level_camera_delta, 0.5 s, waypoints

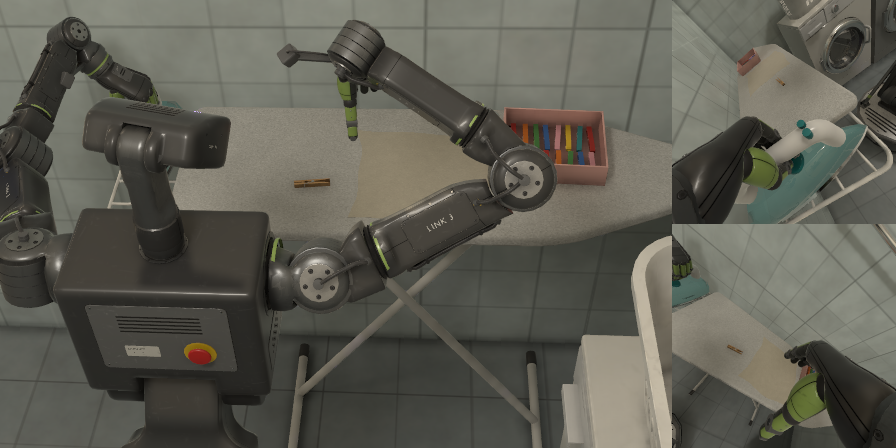R -20 1038 1264, 0 100 0, 8 0 100, 96, tips 15 -12 123, 21 106 124, 4 106 125, -13 107 122, -28 104 102. L -462 1294 1549, 0 100 -4, -99 0 12, 0, tips 15 -42 121, 21 -57 124, 5 -51 122, -12 -53 120, -28 -62 109. Camera 2268, -4 72 70, 100 5 0

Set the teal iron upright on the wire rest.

R500500500500500500500 L500503500500500500501t500498500i500501500m500500499r500500500
